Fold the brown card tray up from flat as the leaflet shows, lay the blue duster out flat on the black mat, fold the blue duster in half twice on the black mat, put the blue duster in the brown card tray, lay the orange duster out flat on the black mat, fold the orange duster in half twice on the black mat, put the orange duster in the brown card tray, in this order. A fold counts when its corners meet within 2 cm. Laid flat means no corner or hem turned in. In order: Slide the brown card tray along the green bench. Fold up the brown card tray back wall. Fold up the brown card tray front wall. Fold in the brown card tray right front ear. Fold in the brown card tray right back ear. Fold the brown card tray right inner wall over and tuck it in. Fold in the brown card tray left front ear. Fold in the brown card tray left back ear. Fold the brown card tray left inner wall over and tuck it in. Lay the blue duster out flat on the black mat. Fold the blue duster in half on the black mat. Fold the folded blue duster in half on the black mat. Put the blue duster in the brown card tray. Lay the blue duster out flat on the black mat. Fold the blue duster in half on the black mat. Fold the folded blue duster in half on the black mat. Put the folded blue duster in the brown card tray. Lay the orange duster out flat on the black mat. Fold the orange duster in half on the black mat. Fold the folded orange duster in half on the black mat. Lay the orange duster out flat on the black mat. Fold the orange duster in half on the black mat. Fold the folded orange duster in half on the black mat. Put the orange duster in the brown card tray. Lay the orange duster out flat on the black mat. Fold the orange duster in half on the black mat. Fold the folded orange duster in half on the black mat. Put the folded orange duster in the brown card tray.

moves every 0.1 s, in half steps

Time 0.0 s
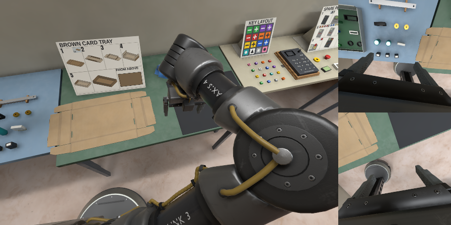C561 R521627323500600500599500511110e539545263 L305640333500600500599500511110e291566274

hold
B505500500
B518500500
B533500500
B540500500
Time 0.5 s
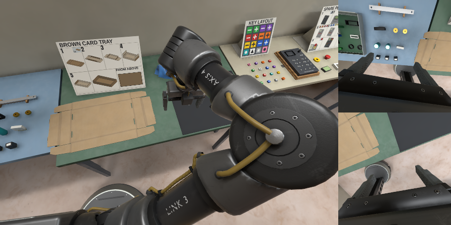C561 R520627331500600501599500511110e539545270 L304639341500600501599500511110e290566281

B536500500
B524500500
hold
hold
hold
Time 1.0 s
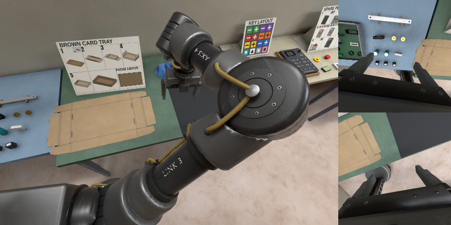C561 R519628341500600500599500511110e538545280 L303640351500600500599500511110e289566291

hold
hold
hold
hold
hold
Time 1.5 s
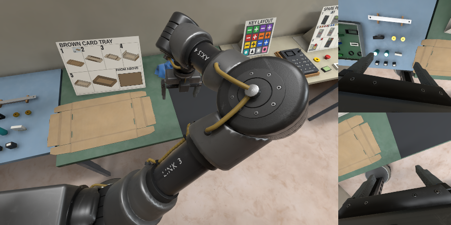C561 R519628340500600500599500511110e537545281 L303640351500600500599500511110e289566291

hold
hold
hold
hold
R503500497
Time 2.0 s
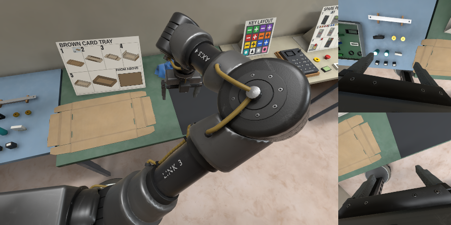C561 R519628340500600500599500511110e538545280 L303640350500600500599500511110e289566291

R507500491501498504500
R510504488501496508500
R516508486502494510500
R518512480502492512500e531516469
R521514475504490516500
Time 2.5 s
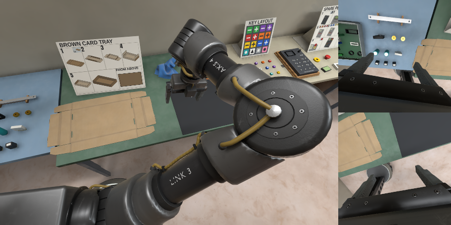C561 R522629337492600501598507516110e543548276 L303640350500600500599500511110e289566291

R519518472505488519500e544530456
R516524469506484523500
R509530467507480525500e553550453
R501538468509476531500
R490544467511474534500e556574454
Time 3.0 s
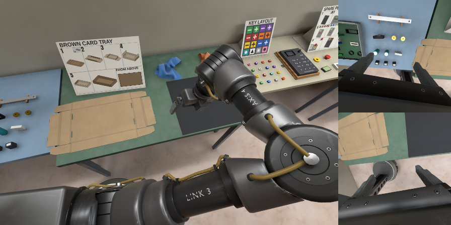C561 R524637329470595505591527533110e556559264 L303640350500600500599500511110e289566291

R476548470514470538500
R461550474518466538500
R446550480521462539500
R433552486523460540500
R423550494524462542500e529616504
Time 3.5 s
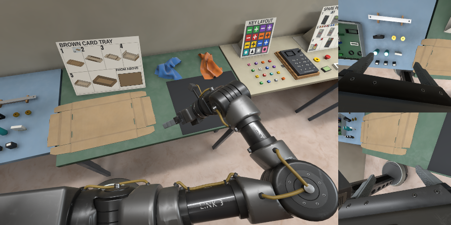C561 R512649324438579505563545563110e568584257 L303640350500600500599500511110e289566291

R416546503523466540500e521624518
R411544513521470539500
R408546523517474534500
R405546531510476528500e484614572
R401546537506478521500e471602589
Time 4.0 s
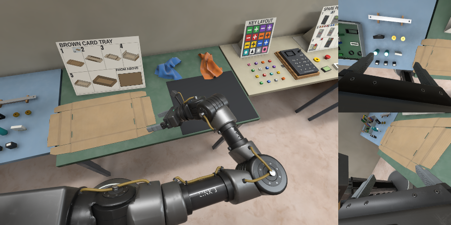C561 R491660328418557498532549581110e570614266 L303640350500600500599500511110e289566291

R392542542506478515500e459580604
R383542541503476509500e447568616
R385534536503474503500e438544616
R384530532505472496500e429524620
R388524526507470491500e421502621
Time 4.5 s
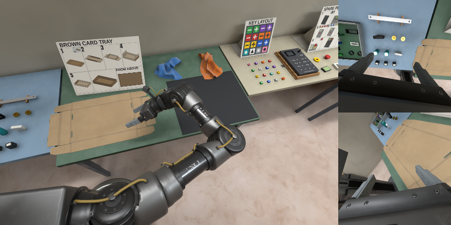C561 R462670337418554480510547588110e556629294 L303640350500600500599500511110e289566291

R393520522512468485500e413484617
R403516521514468480500e408464610
R413514519516468475500e406448603
R430512519519470472500e407434589
R444508523522470468500e403424578
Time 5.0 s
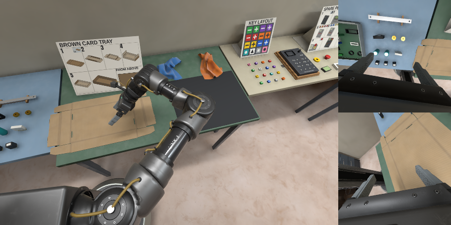C561 R441673343437571468492535593110e534620321 L303640350500600500599500511110e289566291

R459502528524474466500e405414567
R473500531526476465500e408412551
R486496537526480465500e412410539
R496492540526482465500e414410527
R503486544526484465500
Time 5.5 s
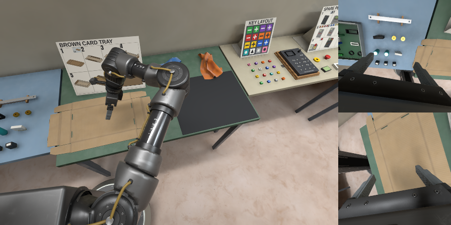C561 R436673351467591476482519596110e511598333 L303640350500600500599500511110e289566291

R510482545526486467500e427420510
R514474544525488469500
R517472541524492472500e441428496
R516474537521494475500
R515472535518494480500e456448491
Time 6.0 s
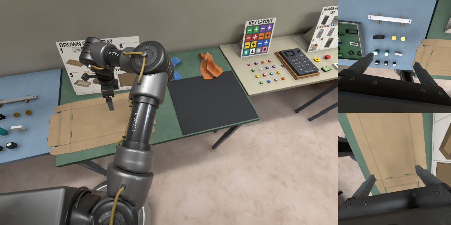C561 R439667362492599493477505597110e496581334 L303640350500600500599500511110e289566291

R515476529515496484500
R512480521510498488500
R509486514507498491500e479478495
R505492509
hold
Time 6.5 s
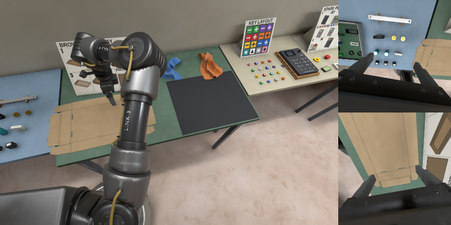C561 R441663366500600500475500597110e490574332 L303640350500600500599500511110e289566291

hold
hold
R497506503 L516504498502508499500e501492497
R494510507 L533512498504516499496e505486496
R489516510499500498500 L556520496505528496500e509482497
R488520513 L571524497505534496493
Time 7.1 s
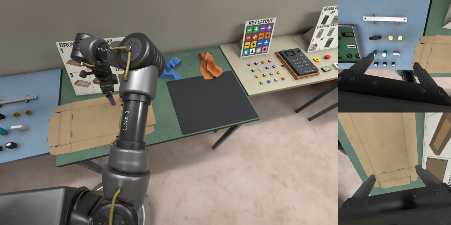C561 R440665367500600500475500597110e488575333 L309642350501600502600499501106e290564290

R485524516 L580526496507538495500e508496505
R483526519 L581530496507540495497
R483526519498500501500 L583528495506540493500
R485524516 L583528495506540493497
R485524516 L583528495506540493500
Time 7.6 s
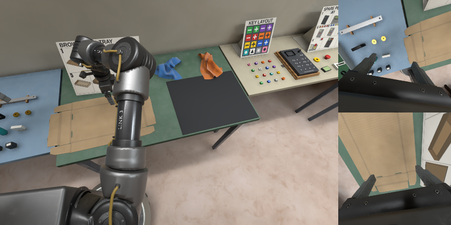C561 R436671372500600498475502597110e481580335 L329649349506600506595496468097e292565294

R483524517500500500500 L583530495507540495497
R485526516 L583530495507540495500e527508526
R485524516 L583530495507538495497
R487524516499500498500 L583530495506540493500
R487526516 L583530495506538493497
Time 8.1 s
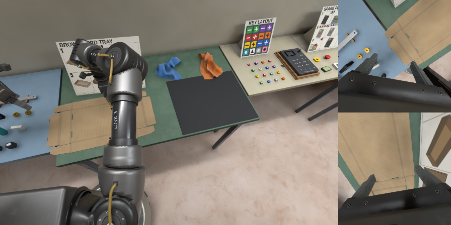C561 R433677376501600498475502597110e474585337 L350657348513599508578495437091e299568301

R484528514 L581532496507540495500
R484526514498500501500 L584534497507540495500e542514534
R488526513 L586534496507540495500
R490526512 L588536495507538495495
R491530510 L592542494506538493500
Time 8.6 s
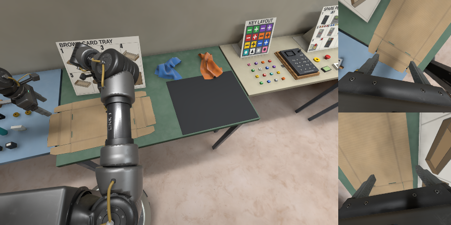C561 R429684379501600496475504597110e467592338 L371665347519598508552497415083e310573310

R491530510 L590550497506538493497e559532540
R493532509 L594558500507536495500
R495532508 L592564502505532496500
R498532505 L584572508503520497500
R495532504500500500500 L572580512501510497500
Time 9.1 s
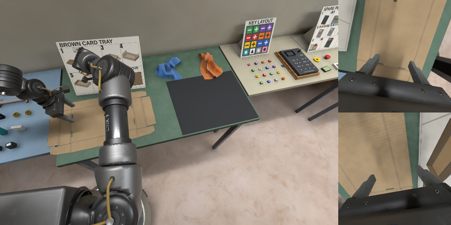C561 R428692381501600496475504597110e463598339 L394680347525597506526499404080e326583320

R496534501 L558592513502504499500
R498534501 L545596511e555570522
R500534500 L525584506
R500532500 L511564500
R500526500 L502540499
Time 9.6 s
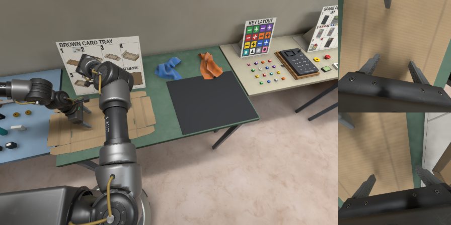C561 R427699381501600496475504597110e461604339 L403700349525597506524499403080e338599325

R498518501 L499522498
L499512498
R500504500 L499510498
L500510500
L500514500
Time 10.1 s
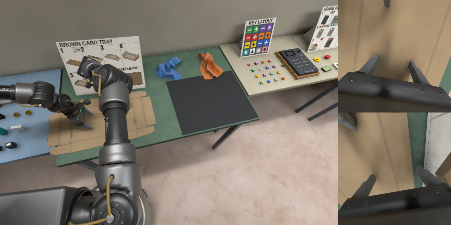C561 R427703382501600496475504597110e461607339 L403704349525597506525500403080e338602325

hold
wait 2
R501500502
hold
R501500504
hold
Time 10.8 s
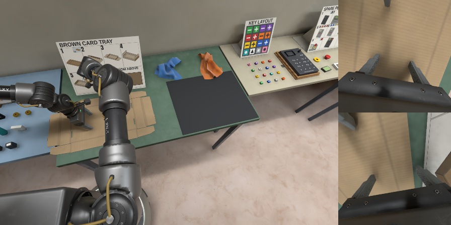C561 R427702382501600496475504597110e461606339 L403704349525597506525500403080e338602325

hold
hold
R500506500
R500512500
R500516500
R501514497
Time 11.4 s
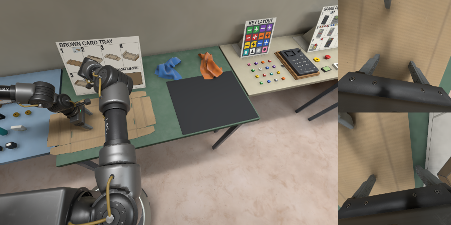C561 R427704381501600496475504597110e461608339 L403704349525597506525500403080e338602325

R502510495
R502506495
R502504493
R504502492
R504502492
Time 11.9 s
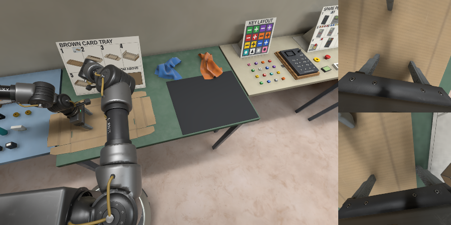C561 R427705380501600497475503597110e463608339 L403704349525597506525500403080e338602325

R504500492
R502498493
R500494494
R500492496
R500490496
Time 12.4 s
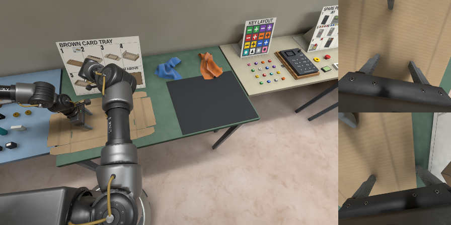C561 R428704379501600497475503597110e464607339 L403704348525597506524500403080e338602325

R500486494
R500484496
R501482497
R503484497
R504482492
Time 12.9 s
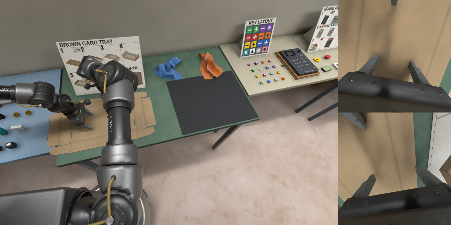C561 R428700377501600497475504597110e466603339 L403704348525597506524500403080e338602325

R505482490
R502488493
R502496499
hold
hold
hold
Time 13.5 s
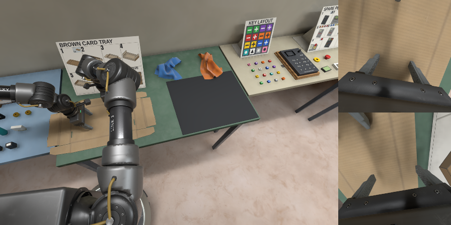C561 R429697376501600496475504597110e468601339 L403704348525597506524500403080e338602325

hold
hold
R499504503
R499506503
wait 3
R498512511498502501500 L498518501
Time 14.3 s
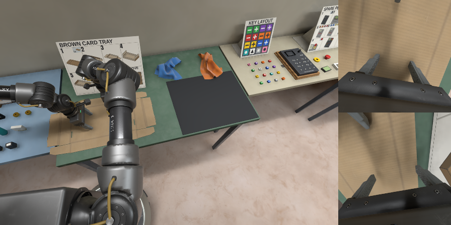C561 R429698376501600496475504597110e468601339 L403704348525597506524500403080e338602325

R498524522497504499500 L498520501
R494530525 L498524501
R493530522 L498526501
R498530511
R502526506
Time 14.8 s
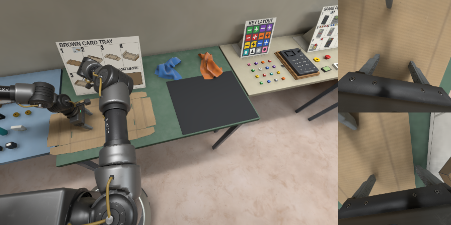C561 R428704380501600495477505597110e461608339 L403704348526596506524500403080e338603325

R502518499
R501510497
R502508493
R503508486
R505508483
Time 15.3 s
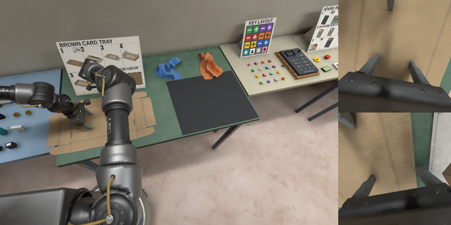C561 R428705379501600497477503597110e464608339 L403704348525596506524500403080e338603325

R504506482
R504500482
R502494482
R501488485
R500484487
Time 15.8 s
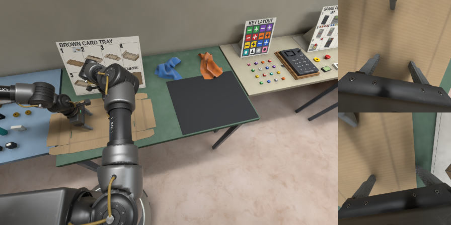C561 R429704378501600498478503597110e466606340 L404704348525597506523500403079e338602325

R499480485
R500504506500500500500 L501502504500500500500
hold
hold
L500502500
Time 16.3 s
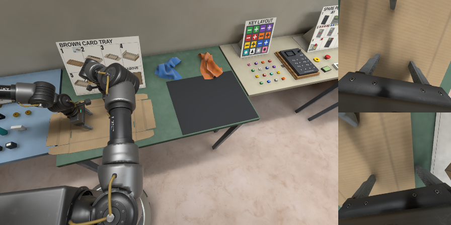C561 R429704378501600497478503597110e466606339 L404704348525597506523500403080e338602325

hold
R500500500500500500487
R498500507500502500500 L500504500
R499500513503502501475 L500508500
R497500516503502501500 L500510500
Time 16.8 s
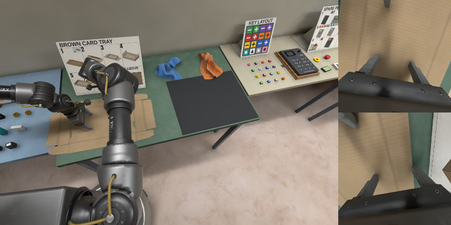C561 R429703379501600497478503598085e465606339 L404704348525597506523500403080e338602325

R498500518501502502487 L500512500
R496500518500502500500 L500514500
R498500518500504500500
R497502510
R500504504
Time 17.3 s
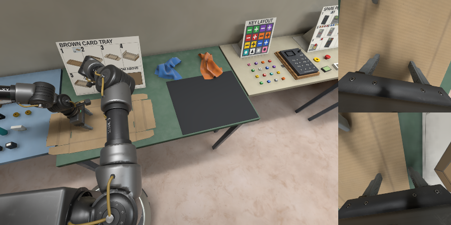C561 R428703383501600498481502598072e462608339 L404704348525597506523500403080e338603325

R501510502
R501516504
R501520502
R499518503
hold
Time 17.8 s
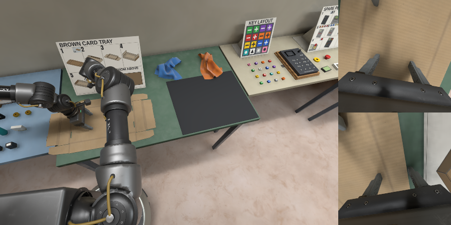C561 R428705383501600498481502598072e462610339 L404704348525597506523500403080e338603325

R499514503500500500482
hold
hold
hold
hold
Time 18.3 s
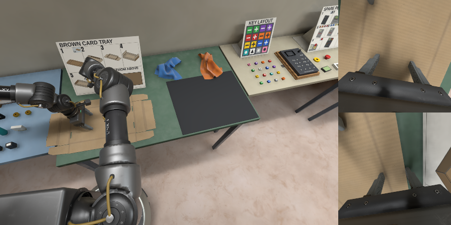C561 R428705383501600497481503598057e461610339 L404704348525597506523500403080e338603325

hold
hold
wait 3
R499514498503498501500
R499512498507498502500
R499510498513498501500
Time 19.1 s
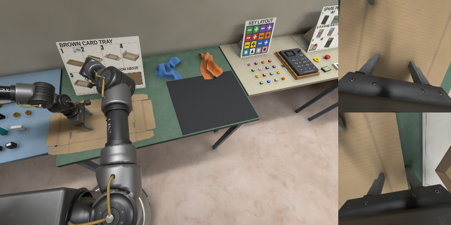C561 R428705383500600501481500598057e463609339 L404704348525597506523500403080e338603325

R499508498520498503500
R499506498525498506500
R499506496526498507500
R499504496526498507500
R499504496528498507500
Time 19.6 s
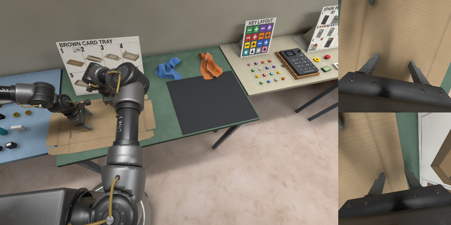C561 R428703383496598521481479596053e475606340 L404704348525597506523500403080e338603325

R499504498525500506500
R499508498517500505500
hold
hold
R498512501498500501519
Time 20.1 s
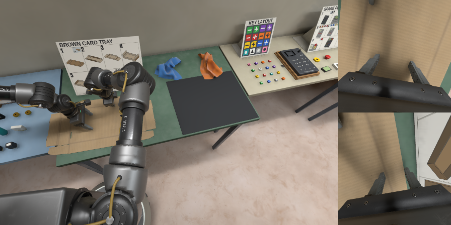C561 R428702382494595531481469593053e480605340 L404704348525597506523500403080e338603325

R498506501491500499500
R498500501484500497500
R499508496472498493500
R498510501468500493500
R500510504466500493500
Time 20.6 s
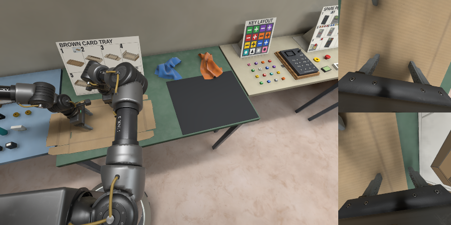C561 R428703383498599512480488597072e474606340 L404704348525597506523500403080e338603325

R499510503468500495500
R499514503475500496500
R498516501484500497500
R501516502
R501516502
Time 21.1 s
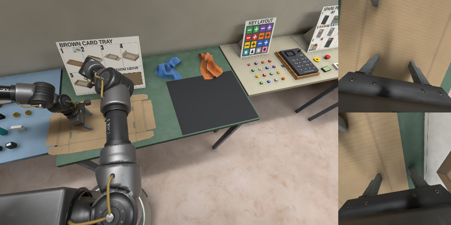C561 R428705383501600497480503598072e461611339 L404704348525597506523500403080e338603325

hold
R501514502500500500484
hold
hold
hold
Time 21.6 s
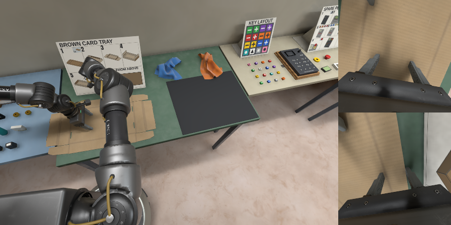C561 R428705383501600497480503598058e461611339 L404704348525597506523500403080e338603325

hold
hold
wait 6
R499514498502500499493
R500512496
hold
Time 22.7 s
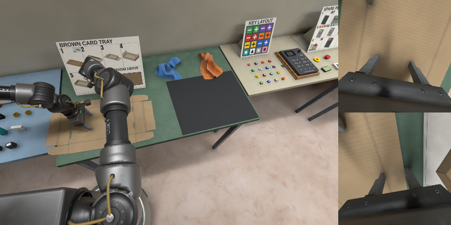C561 R428705383501600497480503598052e461611339 L404704348525597506523500403080e338603325

hold
R500514494
hold
R500514494503500501500
R500512494505500502500
R502512493507500502500e527490505
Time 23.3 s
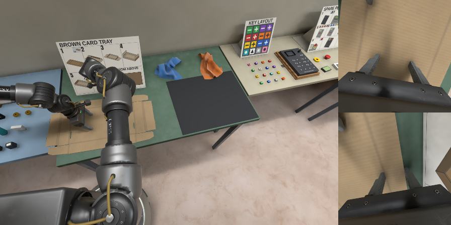C561 R428705383500600500481500598052e463610339 L404704348525597506523500403080e338603325

R500512494507500502500
hold
hold
hold
R502512493504500500495
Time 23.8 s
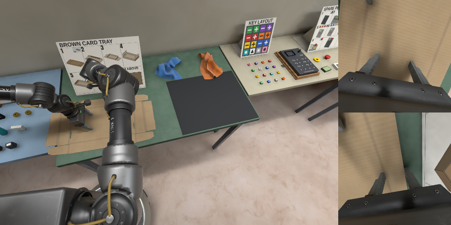C561 R428705383500600504481496598052e466608339 L404704348525597506523500403080e338603325

R502510493511500502500
R502510493517498505500
R501508491517498505506
R501510491511498502500
hold
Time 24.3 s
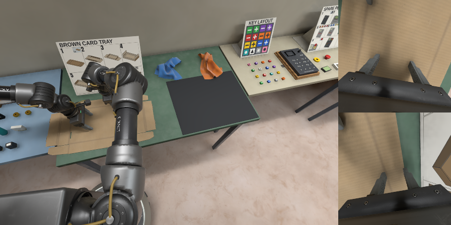C561 R428704382497599516481484597046e473606340 L404704348525597506523500403080e338603325

hold
R500512496498500501500
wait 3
R499510498
R497508499 L499512503
R499508496 L500512500
R498508490 L502512495
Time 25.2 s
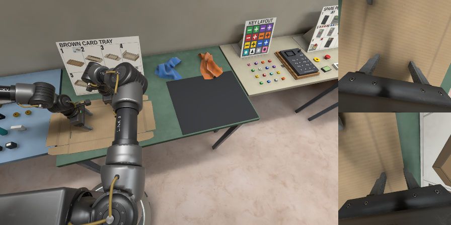C561 R428704382498599516481484597047e474606340 L404704348525597506523500403080e338603325

R502508482500498500500 L503512484
R503508473 L507512474500496500500
R505508466 L510512464
R506508459499498503500 L510510458
R508508457499496503500 L513510455497496499500
